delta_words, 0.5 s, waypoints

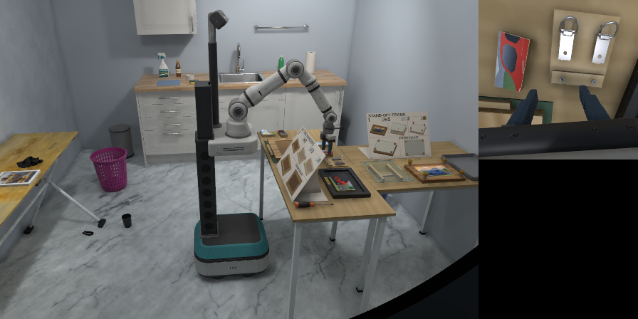R 549 925 2019, 0 100 -1, 29 -1 -96, 61. Base. Camera 1802, 0 44 90, 100 0 0

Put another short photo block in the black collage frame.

R down 13 away 86 tipaway 1 cw 20 B500500500
